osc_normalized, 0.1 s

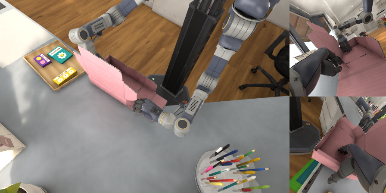R 449 -218 773, -2 -10 -99, -14 98 -10, 96, tips 15 -12 123, 21 106 124, 4 107 125, -13 107 121, -28 104 102. L 465 63 790, 5 -68 -74, -17 72 -67, 3, tips 15 -38 124, 21 -56 125, 4 -56 126, -12 -57 121, -28 -59 109. Base. Camera 807 282 1554, -45 -26 -86, -65 75 11

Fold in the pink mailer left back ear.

[0.000, 0.000, 0.000, 0.000, 0.000, 0.000, -1.00, 0.000, 0.000, 0.000, 0.000, 0.000, 0.000, 0.004, -0.007, -0.004, 0.000, 0.000, 0.000, 0.000, 0.000, 0.000, -0.045, -0.031, 0.000, -0.005, -0.018, 0.044, 0.92, 0.000, 0.000, 0.000, 0.000, 0.000, 0.000, 0.000, 0.000, 0.000, 0.000, 0.000, 0.000, 0.000, 0.000, 0.000, 0.000, 0.000, 0.000]
